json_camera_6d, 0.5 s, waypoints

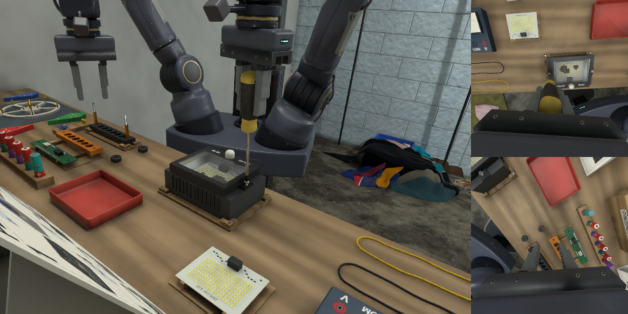R -318 -141 700, -5 90 42, -89 16 -43, 39. L 26 -87 526, -5 90 43, -69 -34 64, 29. Base. Camera 1163, 5 -90 -43
{"right": {"position": [-0.318, -0.141, 0.700], "rotation": [0.459, 0.396, -0.795, -0.887, 0.158, -0.434], "gripper": 0.039}, "left": {"position": [0.026, -0.087, 0.526], "rotation": [-0.724, 0.266, -0.636, -0.688, -0.339, 0.642], "gripper": 0.029}, "base": [0.000, 0.000, 0.000]}

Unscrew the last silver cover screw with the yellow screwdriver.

{"right": {"position": [-0.318, -0.141, 0.699], "rotation": [0.459, 0.397, -0.795, -0.887, 0.157, -0.434], "gripper": 0.039}, "left": {"position": [0.028, -0.081, 0.528], "rotation": [0.339, 0.422, -0.841, -0.939, 0.105, -0.326], "gripper": 0.000}, "base": [0.000, 0.000, 0.000]}
